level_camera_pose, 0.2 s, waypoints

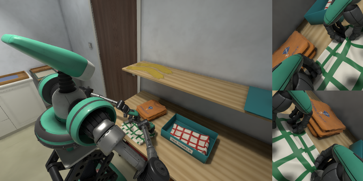R 71 771 659, 0 100 1, 44 -1 90, 12, tips 16 33 121, 20 57 123, 4 63 123, -13 62 122, -28 64 110. L -23 769 769, 1 100 -1, -96 1 -27, 42, tips 13 -10 124, 21 -68 126, 4 -68 125, -12 -52 122, -28 -56 109. Base. Camera 786, -1 51 86, 100 1 0
R518693415500600501544499590012t500500500i500500500m500500500r500500500l500500500 L494692442501600499404501473042t500500500i500500500m500500500r500500500l500500500 B500500500

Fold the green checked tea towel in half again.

R518694414500600501544499590000t502518494i500485496m500488499r500491500l500491500 L494694443500600499404500472000t504462491i499518493m500510497r500492500l500494500
